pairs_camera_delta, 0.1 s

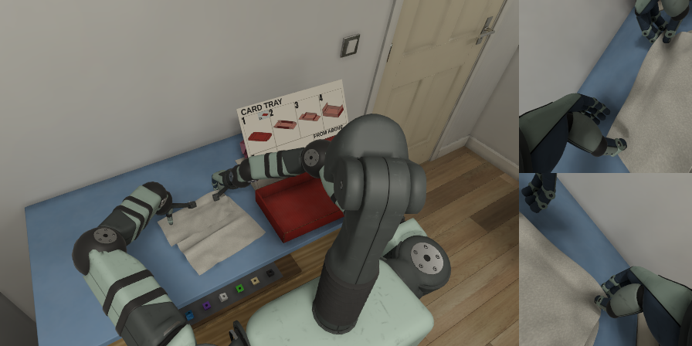R -138 66 1185, -11 66 74, -56 -66 51, 0, tips 14 37 102, 18 48 105, 4 47 105, -11 43 102. L -289 133 1096, 0 71 70, 36 65 -66, 46, tips 13 -10 105, 18 -68 105, 3 -68 105, -11 -69 102. Base. Camera 911, 0 -71 -71

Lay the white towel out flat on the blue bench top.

R: position x=+0 y=+0 z=+0 thumb thumb_x=+1 thumb_y=+13 thumb_z=-6 index index_x=-1 index_y=-11 index_z=-4 middle middle_x=+0 middle_y=-5 middle_z=-2 ring ring_x=+0 ring_y=+0 ring_z=+0 | L: position x=+1 y=+13 z=+6 rotation rx=-1.3 ry=-0.9 rz=-2.0 grip=-1 thumb thumb_x=+0 thumb_y=+0 thumb_z=+0 index index_x=+0 index_y=+0 index_z=+0 middle middle_x=+0 middle_y=+0 middle_z=+0 ring ring_x=+0 ring_y=+0 ring_z=+0 | base forward=+0 left=+0 turn_left=+0.0
